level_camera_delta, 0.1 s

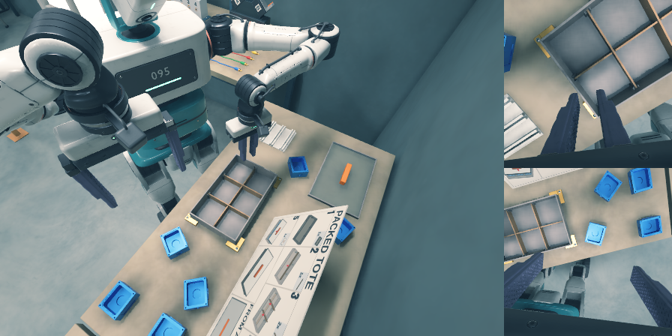R -183 404 236, 0 100 0, -81 0 -59, 128. L 13 644 489, 0 100 0, -84 0 -55, 26. Base. Camera 1629, 4 83 56, 100 -4 0

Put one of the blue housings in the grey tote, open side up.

R501501500500500500500 L501501501500500500500 B518500500
